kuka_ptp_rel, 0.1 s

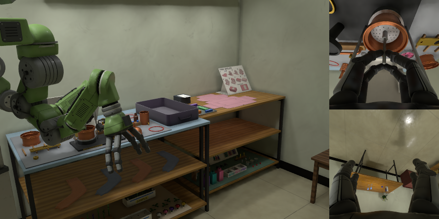R joints 87 -39 87 87 116 154 24, 105 -569 1068, 3 -34 -94, 100 8 0, 126, tips 18 -74 147, 18 74 147, -18 74 147, -18 -74 147. L joints -8 19 19 76 103 130 109, 605 248 936, 19 46 -87, -93 37 -1, 2, tips 19 9 147, 18 -9 147, -18 -5 145, -18 6 145. Torso joints 746. Base. Camera -520 -1148 1454, 79 56 -26, 57 -82 -4

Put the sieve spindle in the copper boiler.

L: PTP_REL {A1 0.04, A2 0.03, A3 -0.13, A4 -0.06, A5 0.20, A6 -0.27, A7 0.22}
L: GRIP(0.0)
L: SET_thumb({thumb_x -0.8, thumb_y -1.0, thumb_z -0.6})
L: SET_index({index_x 0.0, index_y 0.1, index_z 0.9})
